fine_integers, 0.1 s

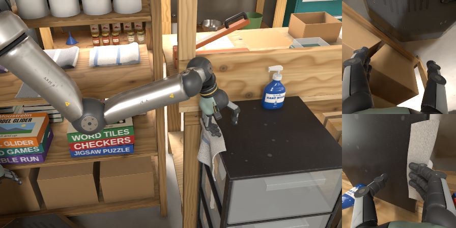R 553 -614 911, 29 -28 -92, -65 65 -40, 44, tips 0 -32 145, 23 30 146, 0 30 147, -23 30 147. L 98 248 437, 9 0 -100, -97 21 -9, 126, tips 0 75 145, 23 -74 147, 0 -74 147, -23 -74 147. Camera -237 -1004 1571, 64 50 -58, 61 -79 -1
55255,-61350,91098,-11246,27032,-5670,4399,0,-3165,14487,2303,3012,14636,0,3004,14651,-2303,2997,14671,9786,24816,43703,-19205,23876,-871,12610,0,7525,14510,2303,-7364,14673,0,-7364,14673,-2303,-7364,14673

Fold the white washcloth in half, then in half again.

55841,-61888,90735,-11255,27033,-5678,4827,0,-3111,14480,2303,3472,14705,0,3469,14723,-2303,3379,14756,9780,24824,43700,-19210,23877,-853,12610,0,7525,14510,2303,-7364,14673,0,-7364,14673,-2303,-7364,14674
